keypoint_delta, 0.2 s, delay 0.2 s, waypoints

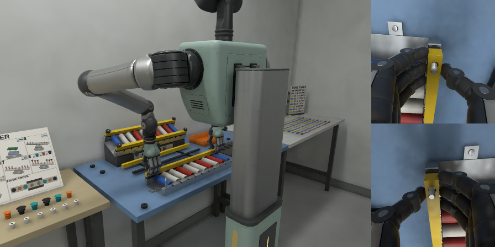R 181 514 1469, -1 100 0, 69 1 -72, 14, tips 0 -17 145, 23 15 147, 0 15 146, -23 15 147. L -167 512 1140, -1 100 1, -69 -1 72, 14, tips 0 17 145, 23 -14 147, 0 -15 147, -23 -15 147. Base. Camera 579, 0 23 97, 100 0 0

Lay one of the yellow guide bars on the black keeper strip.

R500501500492499508506500494t500495500i500505500m500505500r500505500 L501500500492500507506500492t500507500i500495500m500495500r500495500 B500501500
